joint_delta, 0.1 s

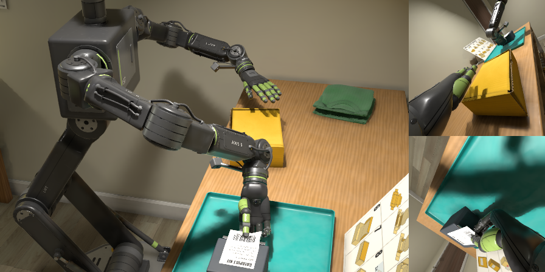R joints 88 38 -121 83 57 -98 -38, 482 -433 918, 2 -100 0, 0 0 -100, 0, tips 16 41 123, 21 52 125, 4 52 124, -13 47 122, -28 50 109. L joints 25 63 -38 101 -62 38 118, 474 221 913, 24 -40 -88, -45 76 -47, 29, tips 56 -104 74, 27 -143 97, 4 -153 102, -17 -145 97, -40 -122 85. Torso joints 441. Base. Camera 529 -1366 1732, -13 85 -50, 99 14 -2

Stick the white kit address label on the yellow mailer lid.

R509513509516507505498500t502517493i499487495m501496498r500500500l501499500 L499501500501500500500499t500500500i500501500m500500500r500500500l500500500 B500500500
